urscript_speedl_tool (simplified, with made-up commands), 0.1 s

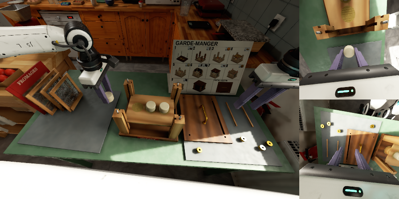R 362 345 236, -1 100 1, -100 -1 6, 50. L -191 394 318, 0 100 1, -11 1 -99, 43. Base. Head 6 53. Camera 543, 0 80 61, 100 0 0

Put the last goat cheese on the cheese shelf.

right: speedl(in_tool([0.000, 0.000, 0.000, 0.00, 0.00, 0.00]), a=5)
right: rq_move(155)
left: speedl(in_tool([0.142, 0.032, -0.012, 0.00, 0.00, 0.00]), a=5)
left: rq_move(176)
set_base([0.000, 0.000, 0.00])
set_head([0.00, 0.00])
